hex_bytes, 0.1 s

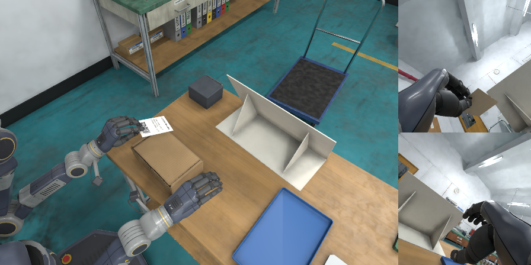R 21 679 330, 73 49 48, 41 -87 27, 70, tips 15 5 124, 21 90 126, 4 90 125, -12 90 122, -27 91 108. L -200 659 529, 82 21 53, -24 97 -1, 0, tips 16 -42 124, 23 -52 126, 4 -51 125, -13 -50 121, -28 -49 109. Base. Camera 1708, 0 79 61, 100 0 0

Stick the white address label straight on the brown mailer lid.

8137E081883180F7E14577FF80D8008008008008008008008007EE8008007F380781980C8067FB7F27FDFFF800800800800800800800800800800800800800800800800800800
